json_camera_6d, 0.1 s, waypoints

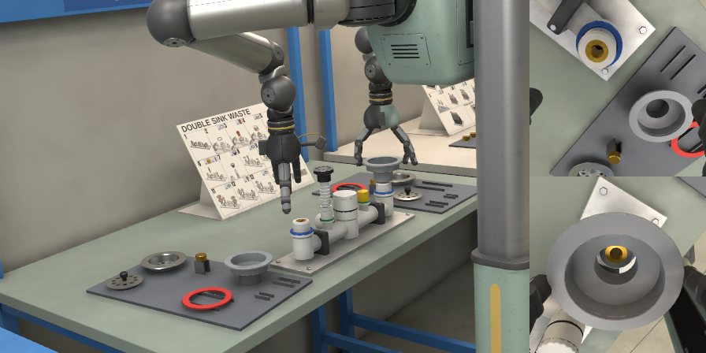R 307 -45 1947, 8 96 27, 99 -4 -14, 100, tips 0 -62 145, 23 77 145, 0 56 147, -23 78 145. L 50 45 1675, 9 96 25, -6 26 -96, 121, tips 0 70 145, 23 -102 129, 0 -68 147, -23 -102 129. Base. Camera 641, -9 -96 -25
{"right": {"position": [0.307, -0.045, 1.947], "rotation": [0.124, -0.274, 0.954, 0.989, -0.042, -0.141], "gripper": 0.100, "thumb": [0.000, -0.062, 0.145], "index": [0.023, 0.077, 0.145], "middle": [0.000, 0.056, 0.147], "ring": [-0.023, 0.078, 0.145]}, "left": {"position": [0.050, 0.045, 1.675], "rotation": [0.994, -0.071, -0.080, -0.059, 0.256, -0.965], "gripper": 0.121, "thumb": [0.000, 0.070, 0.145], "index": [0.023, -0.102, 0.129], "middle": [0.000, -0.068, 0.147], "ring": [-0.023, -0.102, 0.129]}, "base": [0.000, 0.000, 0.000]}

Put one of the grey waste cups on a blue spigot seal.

{"right": {"position": [0.309, -0.037, 1.948], "rotation": [0.124, -0.274, 0.954, 0.989, -0.040, -0.140], "gripper": 0.085, "thumb": [0.000, -0.052, 0.147], "index": [0.023, 0.077, 0.145], "middle": [0.000, 0.041, 0.148], "ring": [-0.023, 0.078, 0.145]}, "left": {"position": [0.011, 0.077, 1.648], "rotation": [0.903, 0.031, -0.428, -0.420, 0.268, -0.867], "gripper": 0.111, "thumb": [0.000, 0.066, 0.147], "index": [0.023, -0.099, 0.133], "middle": [0.000, -0.059, 0.149], "ring": [-0.023, -0.099, 0.132]}, "base": [0.000, 0.000, 0.000]}
